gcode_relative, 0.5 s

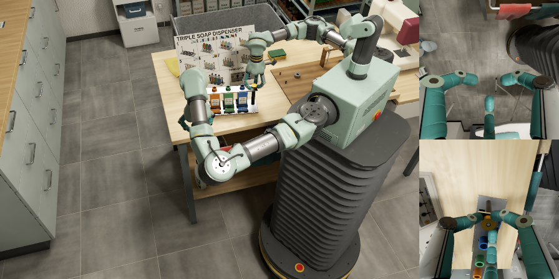R 505 -49 132, 0 1 -100, -51 86 1, 28, tips 0 -22 145, 18 1 143, -18 19 146. L 322 460 314, 0 0 -100, 0 -100 0, 44, tips 0 30 132, 26 -15 133, -26 -15 133. Base. Camera -363 997 1231, 51 -44 -74, -68 -73 -4

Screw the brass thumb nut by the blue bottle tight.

T1 G91 G1 X-0.4 Y0.3 Z0.4 A-0.1 B0.2 C1.3 S44.4
T1 M100 (thumb) 0.0 -1.0 0.9
T1 M100 (index) 0.9 5.0 1.2
T1 M100 (middle) -0.2 -3.1 0.2
T2 G91 G1 X-0.4 Y-0.1 Z0.1 A0.0 B0.0 C0.0 S43.7
